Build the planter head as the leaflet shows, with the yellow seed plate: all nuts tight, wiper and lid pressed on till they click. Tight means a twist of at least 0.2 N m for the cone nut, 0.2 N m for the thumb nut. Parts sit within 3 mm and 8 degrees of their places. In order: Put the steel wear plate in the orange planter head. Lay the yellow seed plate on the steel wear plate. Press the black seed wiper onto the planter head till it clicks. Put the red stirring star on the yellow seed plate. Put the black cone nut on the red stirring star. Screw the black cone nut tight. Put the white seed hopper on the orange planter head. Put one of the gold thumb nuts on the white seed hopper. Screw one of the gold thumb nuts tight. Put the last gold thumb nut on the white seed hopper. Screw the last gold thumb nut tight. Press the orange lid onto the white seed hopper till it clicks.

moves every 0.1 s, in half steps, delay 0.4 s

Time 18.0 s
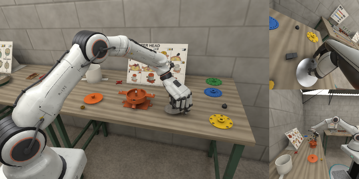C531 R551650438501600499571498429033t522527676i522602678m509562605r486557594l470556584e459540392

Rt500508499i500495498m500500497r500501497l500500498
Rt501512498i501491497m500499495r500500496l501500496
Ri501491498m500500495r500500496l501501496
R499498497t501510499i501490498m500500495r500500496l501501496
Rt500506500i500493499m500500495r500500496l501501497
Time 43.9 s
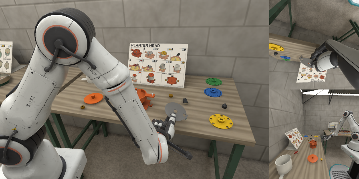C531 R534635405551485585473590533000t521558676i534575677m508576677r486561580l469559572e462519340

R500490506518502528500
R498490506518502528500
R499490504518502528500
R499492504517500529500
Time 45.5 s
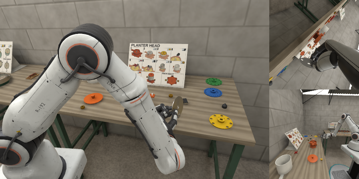C531 R535629409565501576425511565000t521558676i534575677m508576677r486561580l469559572e472527339

R500496500513494530500
R502496501512494532500
R503498499510494531500
R501498498511494529500
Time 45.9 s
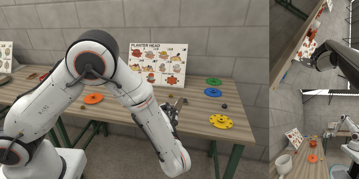C531 R536629409562509578423486563000t521558676i534575677m508576677r486561580l469559572e475531338

R501500498511494529500
R503500497510492531500
R503500497510492531500
R501500496510492531500
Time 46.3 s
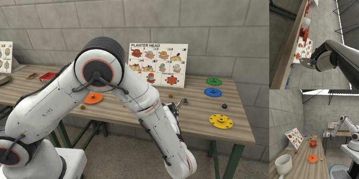C531 R536629409556516581426465558000t521558676i534575677m508576677r486561580l469559572e478535337

R501502496510492531500
R501504496508492531500
R504504495508492531500
R502504494508490531500
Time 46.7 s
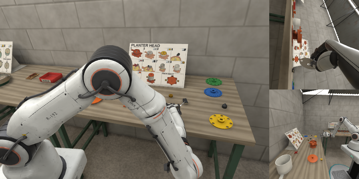C531 R537630408546523586436442550000t521558676i534575677m508576677r486561580l469559572e481540337

R502504494508490531500
R502506494508490531500
R503508492508490532500
R503510491506490532500
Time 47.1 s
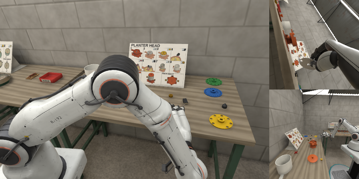C531 R537631407534527590449425542000t521558676i534575677m508576677r486561580l469559572e485546336

R503512491506490532500
R501514490506490532500
R500518487506492530500
R500522483507494528500
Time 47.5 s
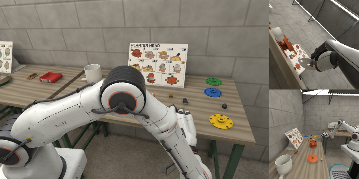C531 R537633406519528594466412533000t521558676i534575677m508576677r486561580l469559572e488553336

R498526480506496525500
R496524482502500518500
R495522485500502511500
hold
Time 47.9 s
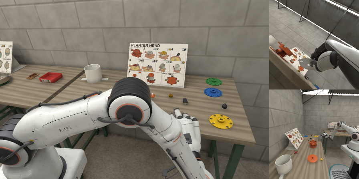C531 R537636404506527596483405528000t521558676i534575677m508576677r486561580l469559572e491561335

R496502499
Rt503524490m499487493
R498498499
hold
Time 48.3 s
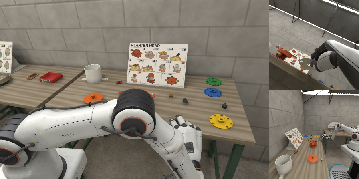C531 R536642400499524597500403524000t521558676i534575677m508576677r486561580l469559572e493567333

hold
hold
R500498500
hold
hold
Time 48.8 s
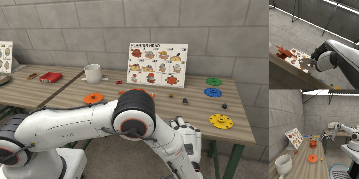C531 R536642400500524597500403524000t521558676i534575677m508576677r486561580l469559572e493567332

hold
R497506501t503522491
R497514501502500501500t503521492i497489496m500488494
R497518501t503520493i497490496m500489494
R498516499502500501500t503519493m500490495
R499516502503502499500
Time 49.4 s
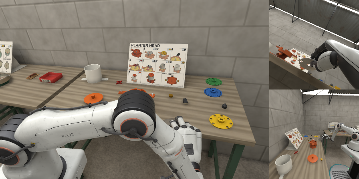C531 R536642400500524597500403524000t521558676i534575677m508576677r486561580l469559572e493567332

R499516502t503518493
R499516502502500501500i498491496
R499514502
R499514502
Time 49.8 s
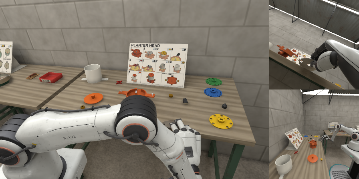C531 R536646400500523597500403523000t521558676i533575678m509576677r486561580l469559572e494571333

R499514502
R498514499
R497514501
R497512501500502500500
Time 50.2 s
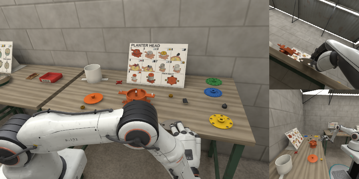C531 R536650400500522598500402522000t522558676i533575677m509576677r486561580l469559572e495576333

R497510501
R497508501500500500500
R499506502m499492496
R499502502500500500500
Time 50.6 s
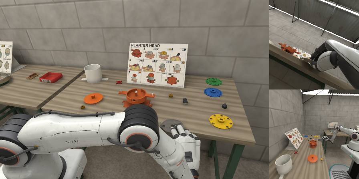C531 R536653400500521598500402521000t522557676i533575677m509576677r486561580l469559572e495579333

hold
hold
R498498499501500498500t501514495i498494498m499494497
Rt500505498i499498499m500498499
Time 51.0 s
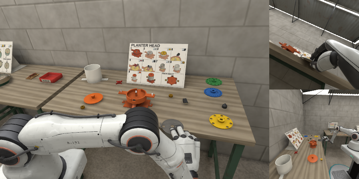C531 R537655400500521598501402521000t522557676i533575677m509575677r486561580l469559572e496581333

R497500501500500500500t500499500i500501500m500501500
Rt500499500
R498498499t500499500i500502500m500502500
Rt500498500i500502500m500503500
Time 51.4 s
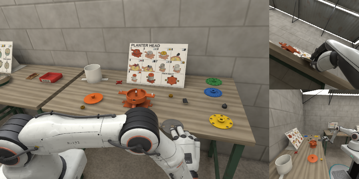C531 R536655400500520598500402520000t521557676i533575677m509575677r486561580l469559572e496582333

Rt501497500i500504500m500504500
hold
Rt500498500m500503500r500497504l501498504
Ri501502501m500502501r500498504l500498504
Rt500497500i501504501m500503501r500497509l501497508
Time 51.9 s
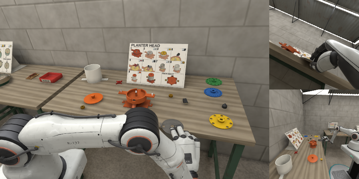C531 R536655400500520598500402520002t521554677i533577677m509577677r486561580l469559572e496582333

Rt500492500i500509500m500508500r500499506
Rt500488500i500512500m500512500l501500504
Rr500500503l500500503
Rr500500503
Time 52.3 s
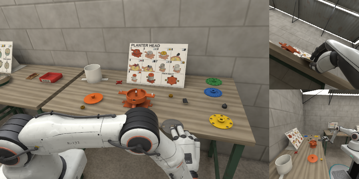C531 R536655400500520598500402520010t522551676i533581678m509582677r486559583l469557575e496582333

Rt500498500r500500503l500500502
R499498497r500500502l501500502
R498498482501504504500r500499502
R497496461500508506500
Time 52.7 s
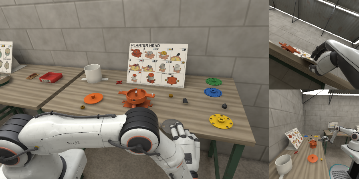C531 R536655400500520598500402520033t522540676i534594678m509594678r486558590l469556582e496582333

R498488446495506502500
R498480444491500497500
R497478461487492489500
R498480482485482482500
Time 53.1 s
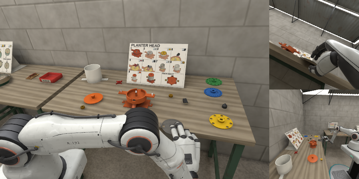C531 R536655399501520598502402520035t521538676i534595678m509595678r486557593l470555585e495581332

R499480496482478479500
R498480499481478481500
R497478501481478481500
R497480503481478481500
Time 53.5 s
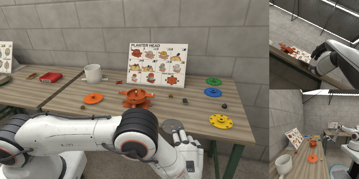C531 R536652388503526597500403526036t521538676i534595678m509595678r486557594l470555585e494575324

R496480505481478481500
R495480507481480483500
R495480509481480483500
R492482510481478483500
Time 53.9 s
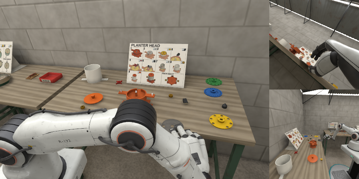C531 R535649387492539592481409537036t521538676i534595678m509595678r486557594l470555585e493568325

R492484512481478483500
R493482513481478481500
R493482513481478483500
R491484514481478483500
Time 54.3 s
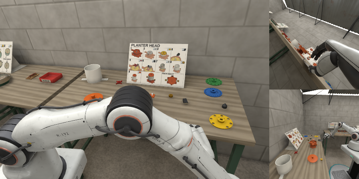C531 R534646388485554583462419546036t521538676i534595678m509595678r486557594l470555585e491561329

R490484516481478483500
R490484516481478483500
R490486516481478483500
R488486517481478483500
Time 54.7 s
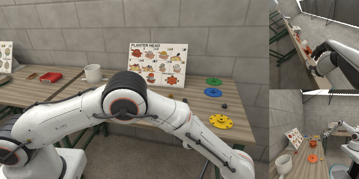C531 R533643389481568571444433549036t521538676i534595678m509595678r486557594l470555585e489554334

R487486519483478483500
R486486521483478483500
R486486521481478483500
R484488522481478483500
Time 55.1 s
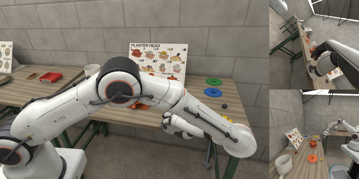C531 R531641392480580557428449547036t521538676i534595678m509595678r486557594l470555585e485547341

R483490524483478483500
R482490526483476483500
R482490528483476483500
R482490528484476484500
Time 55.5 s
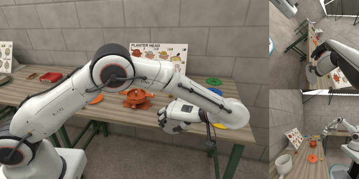C531 R529639395482588543417463541036t521538676i534595678m509595678r486557594l470555585e481540348

R481494529484476484500
R480496533484476484500
R481498536488478487500
R483500536489480488500
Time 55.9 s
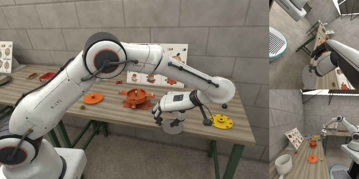C531 R526637400489596526406482528036t521538676i534595678m509595678r486557594l470555585e476535356

R489506532493484491500
R493506525498490495500
R497504514501496498500
hold
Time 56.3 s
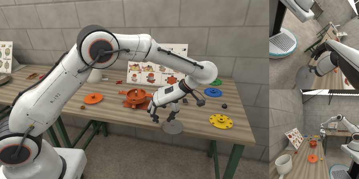C531 R522637407497599514401495512036t521538676i534595678m509595678r486557594l470555585e471532364

hold
hold
R496496499500500500500
Ri500501500
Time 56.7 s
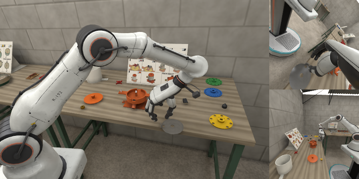C531 R522638412500599510400500503036t521538676i534595678m509595678r486557594l470555585e469533368

R498498499t500494501i499508502m499495497
Rt499478503i496526503m498478480
Rt500461502i496541501m498471457
Rt501458498i493536498m500477443
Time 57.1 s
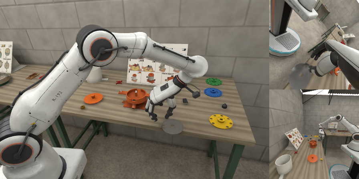C531 R521638412500599510400500503036t521538676i534595678m509595678r486557594l470555585e469533368

Rt501470496i492525495m501491455
Ri493511496m502497480
Rm501500492
hold
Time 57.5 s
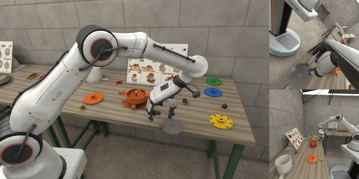C531 R522638412500599510400500503062t521514680i531624682m507571652r486557594l470555585e469533368

Rm500501497
hold
hold
R496500499t500506502i500501500
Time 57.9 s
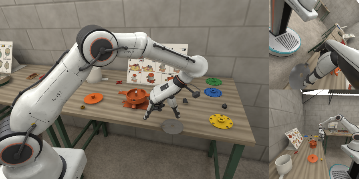C531 R522638412500599510400500503097t522485675i522644678m509561608r486557594l470555585e469533368

R496504499t500512501i500495500
R498506499t500516501i500490500
R498504499i500488500
R498504499t499510500i499489500
R498504499t499512500i499488500
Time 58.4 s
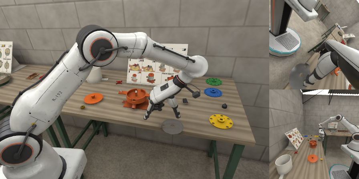C531 R521638412500599510400500503096t522485676i522643678m509562606r486557594l470555585e469533368

R499504497t500513500i500489500
R499504497t500511500i500489500
R496506499t500510500i500489500
R496506499t500510500i500488500
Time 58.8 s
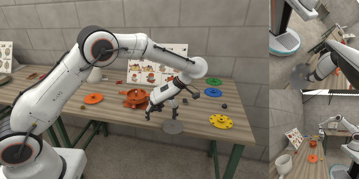C531 R521640412500599510400500503074t522501677i522631678m509562606r486557594l470555585e470533369

R498504499t500509500i500488500
R499504497t500509500i500487500
R499506497t500510500i500487500
R496506499t500510500i500487500
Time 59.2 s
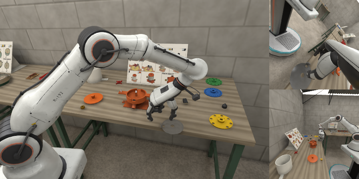C531 R522641412500599510400500503051t521517677i521616678m509562606r486557594l470555585e470534369

R498504499t500511500i501487500
R498502499t500511500i500493500
Rt500511500i500496500
Rt501507498i502490497m500500499r500500499l500500499
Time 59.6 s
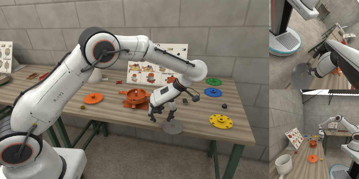C531 R522643412500599510400500503031t521529677i521600678m509562605r486557594l470555585e470534369

Rt500501500i500499500m499500500r500501500l501500500
Rt500502499i500498499m499500500r500501500l501500500
R498500499t501513497i501490497m500500497r500500497l500500498
R496504499t500499500i500502500m501500500r500499500l499500500
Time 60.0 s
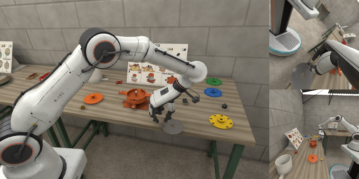C531 R521644412500599510400500503008t521544677i522586679m509562605r486557594l470555585e471535369

R496508501t500504499i500497499m501500499r500500499l500500499
R496508501t499494502i498509502m500500502r500500502l501500501
R496508501500502500500i499506502
R498510499l500500501
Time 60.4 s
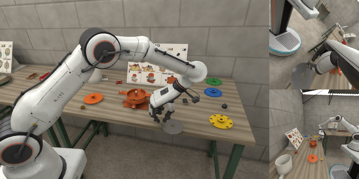C531 R522644412500599510400500503002t522548676i523581677m508562605r486558594l470556585e471535369

R498510499
R498508499
R498508499
R499510497
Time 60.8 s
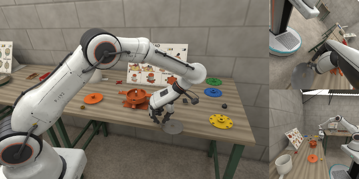C531 R521646412500599510400500504002t521549676i522583678m509562605r486557594l470555584e471535369

R497510497
R496506499
R498498499
hold
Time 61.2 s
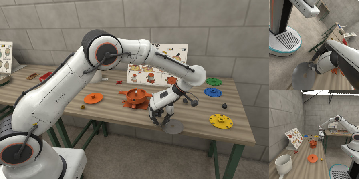C531 R521649413500599510400500504004t521548676i522584678m509562606r486557594l470555585e472536370

hold
hold
hold
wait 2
R496498499
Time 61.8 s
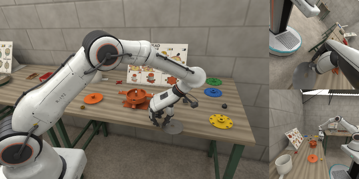C531 R521650412500599510400500504004t521548676i522584678m509562606r486557594l470555585e472537370

R496496499t500503500i500496500
Rt500505500i500494500
R498498499t500505500i501494500
Rt500504500i501494500
Rt500504500i501494500
Rt501506498i501492497m500500499r500500499
Rt502520493i503480491m500500496r500500496l501501497
Rt504532486i506469484m500499495l501501496
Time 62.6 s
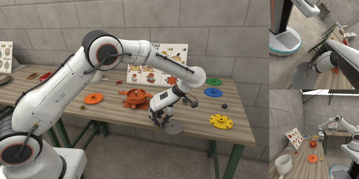C531 R521650412500599510400500504000t521552677i523579679m509562606r486557594l470555585e472537370

Rt504534484i507466482m500500495r500500496l501501496
Rt504535485i507465483m500500495r500500496l501501496
Rt504534485m500500496r500500496
Ri507466483m500500496r500501496l500501497
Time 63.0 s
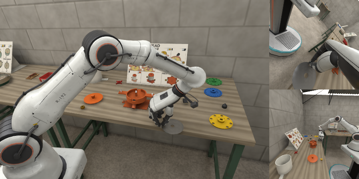C531 R521650412500599510400500504000t521555676i523575678m509562604r486557592l470556584e472537370

Rm500500496r500501496l500500497
Rm500500496r499501496l500501497
Rm500500496r499501496l500501497
hold
